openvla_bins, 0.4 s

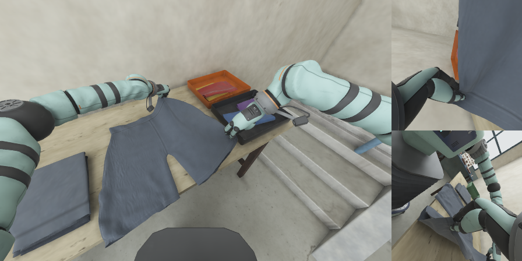R 114 16 404, -16 52 84, -91 25 -33, 0, tips 9 34 105, 16 43 105, 1 42 107. L -165 -178 672, -20 12 97, -81 54 -24, 0, tips 12 -32 106, 19 -43 106, 3 -40 106. Base. Head 0 40. Camera 1320, 0 -64 -77

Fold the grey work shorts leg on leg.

95 127 97 132 134 126 2 128 128 128 128 128 128 128 128 128 110 128 110 130 135 128 0 128 128 128 128 128 128 128 128 128 128 128 128 128 128
